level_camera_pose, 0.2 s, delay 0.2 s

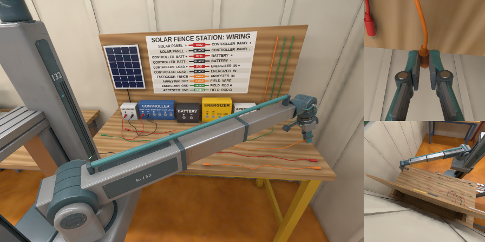R 605 596 699, 38 93 2, -7 0 100, 11. Base. Camera 673, -3 54 84, 100 5 0
R651649425538593502493500600011 B500500500

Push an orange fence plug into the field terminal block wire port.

R643647439534593515458500591000
